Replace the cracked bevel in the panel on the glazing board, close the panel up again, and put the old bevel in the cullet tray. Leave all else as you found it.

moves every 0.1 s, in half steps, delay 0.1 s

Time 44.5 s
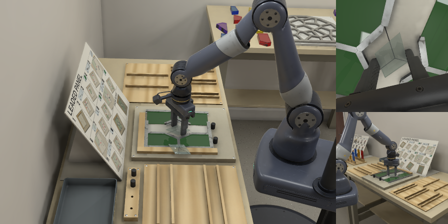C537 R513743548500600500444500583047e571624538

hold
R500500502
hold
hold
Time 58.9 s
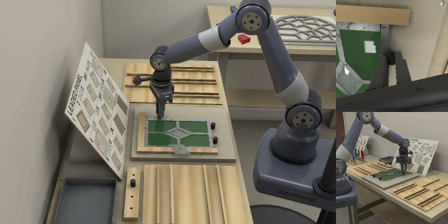C537 R496739564500600500464500593014e562631546

R500512500
R502518500
R502520500
R500500500
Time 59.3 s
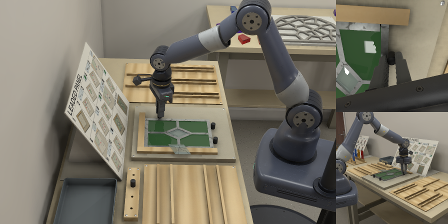C537 R496739564499600500464500593014e562631546

hold
hold
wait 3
R502494502
R502486502
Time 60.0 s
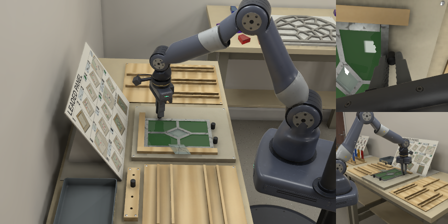C537 R496739564500600500464500593014e562631546

R508478501
R518478503
R534488501
R548496500
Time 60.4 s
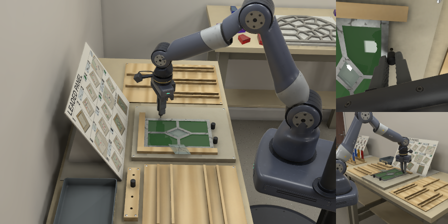C537 R498735564500600500464500593014e565629545

R550500500
R546502500
R536504499
R530504500
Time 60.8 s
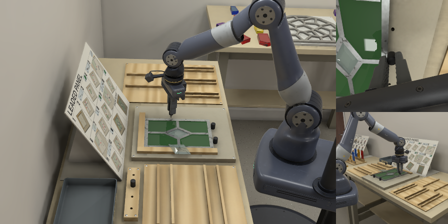C537 R507735564499600500464500593014e572625544

R520502498
R512502499
R506502498
R504500496
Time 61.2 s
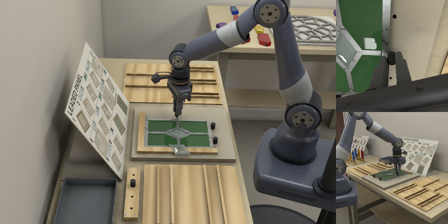C537 R512736564500600500464500593014e574623544

R502500494
R502500494
R502500496
hold
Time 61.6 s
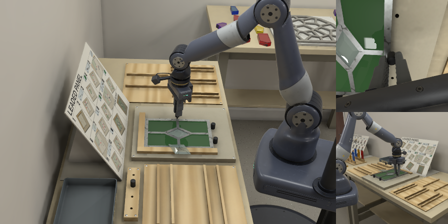C537 R512736563500600500464500593014e574623544

hold
hold
hold
R500500498
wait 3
R500500504
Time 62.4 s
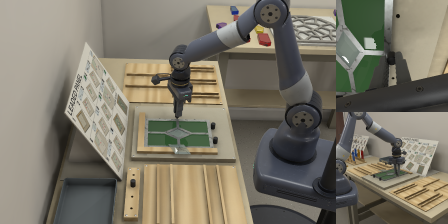C537 R512736562500600501464499593014e574623543

R498498506
R493494509
R483492507
R468492505
